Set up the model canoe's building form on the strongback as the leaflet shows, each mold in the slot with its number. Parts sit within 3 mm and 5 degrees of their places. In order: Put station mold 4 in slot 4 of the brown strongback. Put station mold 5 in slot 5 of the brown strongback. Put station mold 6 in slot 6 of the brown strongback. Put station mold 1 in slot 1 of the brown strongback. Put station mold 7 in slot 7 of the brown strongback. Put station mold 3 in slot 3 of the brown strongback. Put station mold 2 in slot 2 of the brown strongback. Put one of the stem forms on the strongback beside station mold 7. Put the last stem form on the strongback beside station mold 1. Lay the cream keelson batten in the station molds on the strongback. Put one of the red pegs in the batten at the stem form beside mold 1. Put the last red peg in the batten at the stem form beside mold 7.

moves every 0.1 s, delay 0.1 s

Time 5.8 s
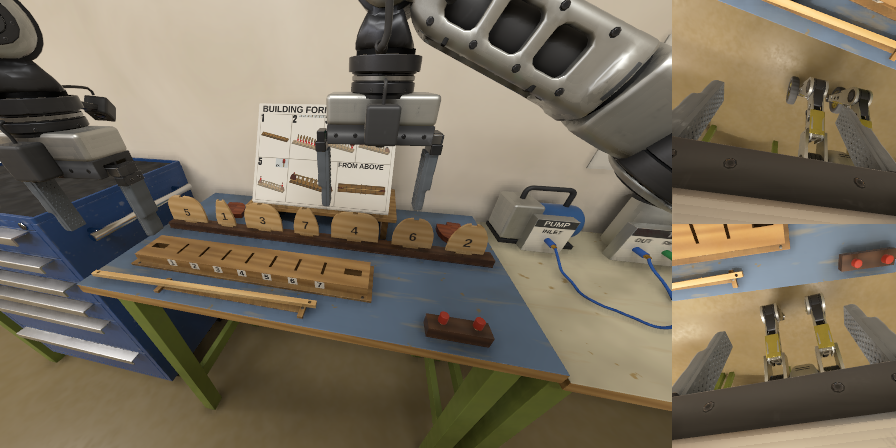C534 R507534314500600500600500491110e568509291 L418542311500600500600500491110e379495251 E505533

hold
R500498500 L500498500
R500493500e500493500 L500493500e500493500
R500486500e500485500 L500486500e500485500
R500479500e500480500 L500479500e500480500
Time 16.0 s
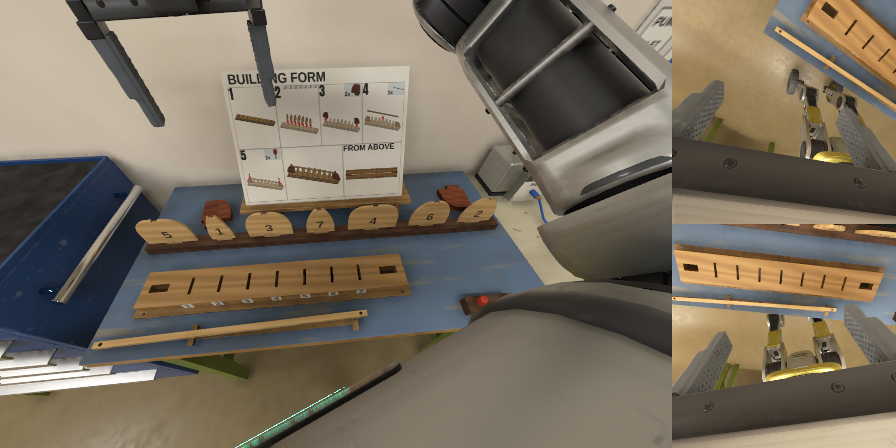C552 R460526312500600500590500543110e524501323 L384534264500600500590500543110e382487192 E475551

hold
hold
hold
R506508503500506500460e509498502 L502512494500497500460
R514516507500513500460e524498505 L504525487500494500460
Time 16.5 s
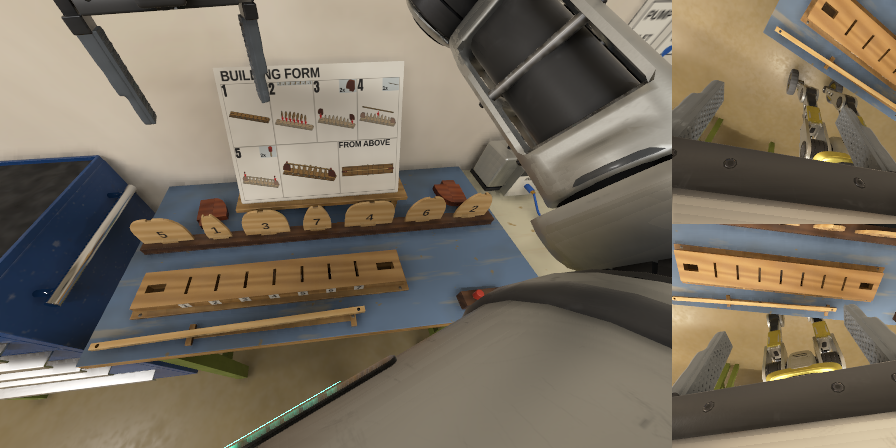C552 R460526312500600500590500543110e524501323 L384535263500600500590500544109e382487192 E475552

R522524513500521500460e534495505 L506538480500490500460
R527530517500526500460e540492503 L507547475500487500460
R529532518500528500466e539501504 L507550475500487500463
R529532516500527500500e535511505 L505548477500488500500
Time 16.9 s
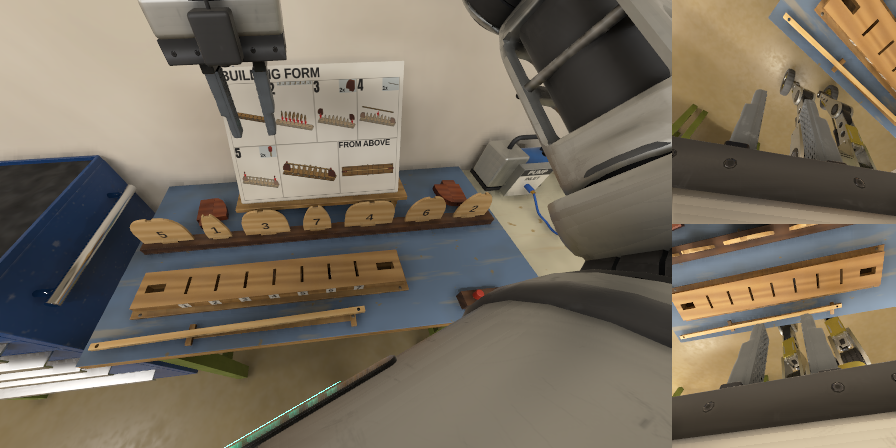C552 R469538318500600500599500511028e537499325 L387552254500600500581500558028e378499184 E475552

R526530514500524500500e530514504 L504544481500489500500
R521525511499520500500e524511502 L503538486500491500500e500582496
R518521510500518500500 L502534488499491500500e508562496
R520521511500519500500 L500534489498490500500e511543492
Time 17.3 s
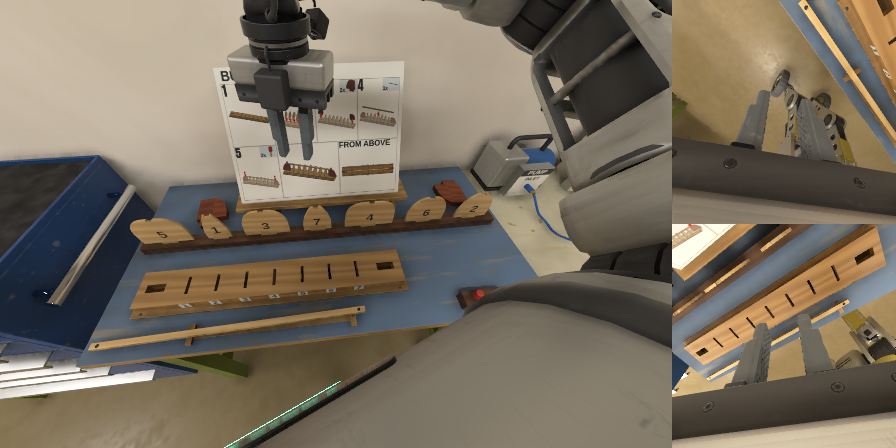C552 R480550324500600500597500476028e551504327 L389571247500600501571499570028e376532179 E475552

R524527514500523500500 L494540502499487500500e505514495
R528532516500526500500 L489546515500484500500e497492502
R523527514500522500500 L489536519500487501500e492484511
R516518509500515500500 L490519518500492501500e494499515
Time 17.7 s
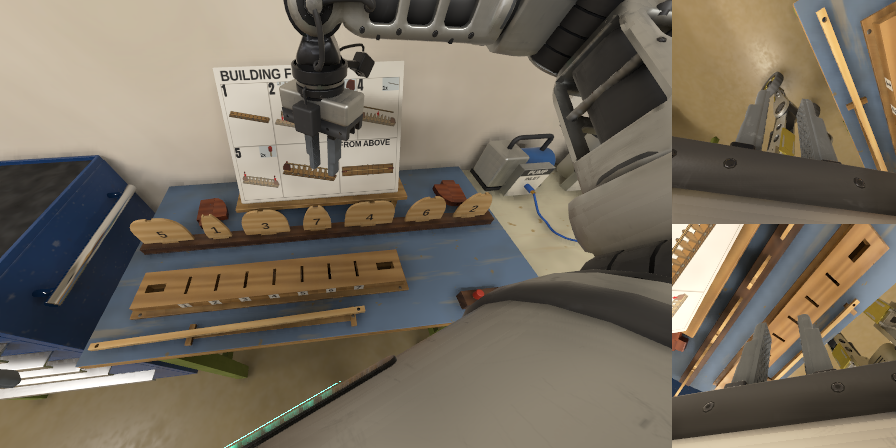C552 R490562330500600500583500444028e561509326 L386589249501600500556500583028e378541177 E475552

R511513506500510500500 L491510517501495500500e499518516
R510513505500509500500 L492510517501495500500e502527517
R510512506500510500500e508511499 L493510518500495500500e502524518
R510512506500510500500 L493509518500495500500
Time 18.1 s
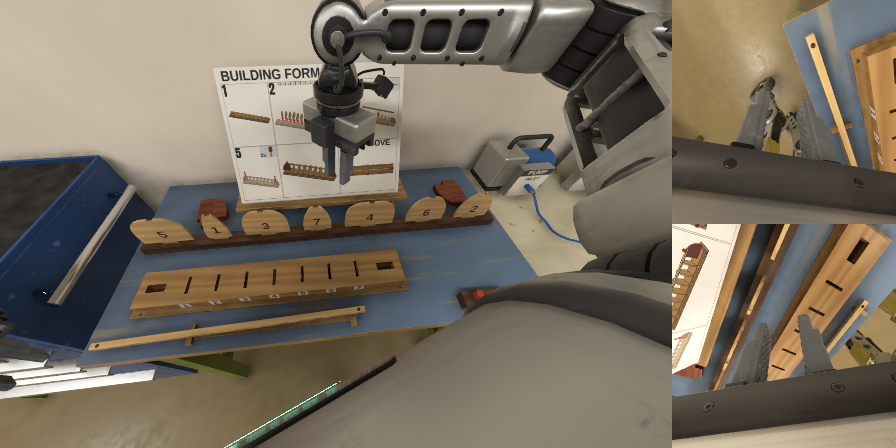C552 R495568333500600500573500431028e567513325 L382594257500600500548500588028e377547184 E475552

R516520509500516500500 L491510529500492500500
R525531514500525500500 L490511546500488500500e503526547
R532537518500530500500 L494506559500485501500e501515559
R536539519500531500500 L501496563500484501500e501502563
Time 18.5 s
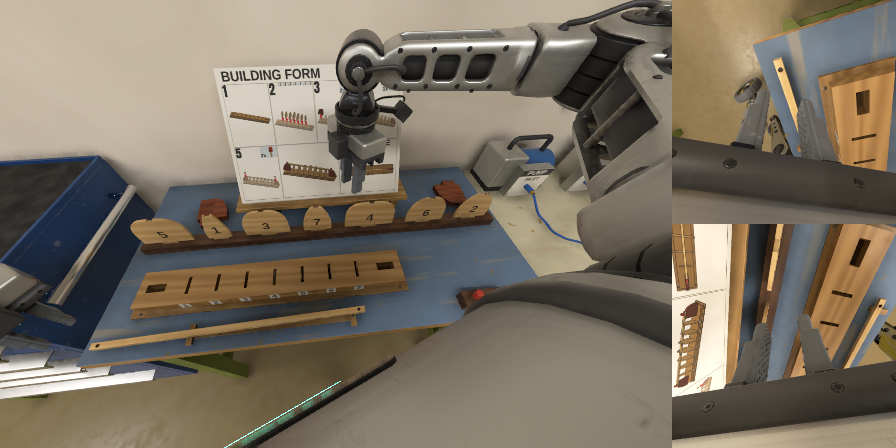C552 R506581339500600500544500410028e576520323 L378598276501600499532500595028e378558205 E475552

R532536516500527500500 L507486563501485500500e503493563
R524532512500521500500 L510480562501486500500e506485562
R514529508500513500500 L511478561501485501500e510479560
R506527503 L511477560501485501500e516478557
